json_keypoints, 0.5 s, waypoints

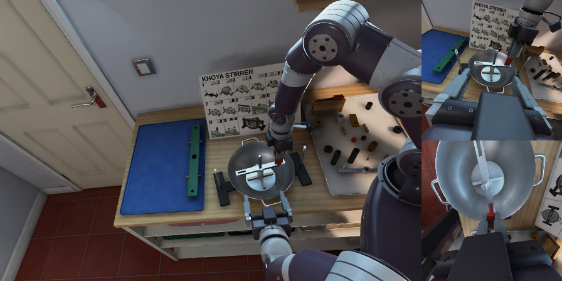R 360 -334 172, 0 0 -100, 44 -90 0, 15. L 381 -131 228, 29 -87 -40, -95 -32 0, 94. Base. Camera 338 150 937, 29 -52 -80, -95 -27 -18
{"right": {"points": [360.1, -334.0, 292.2, 352.5, -318.2, 172.2, 368.0, -349.5, 172.2]}, "left": {"points": [346.1, -26.8, 276.1, 327.2, -149.1, 227.8, 435.3, -112.8, 228.2]}, "base": [0.0, 0.0, 0.000]}

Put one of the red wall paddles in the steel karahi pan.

{"right": {"points": [360.7, -333.6, 272.6, 356.4, -324.3, 152.6, 365.4, -342.5, 152.6]}, "left": {"points": [346.2, -26.8, 276.0, 327.4, -149.1, 227.7, 435.4, -112.8, 228.2]}}
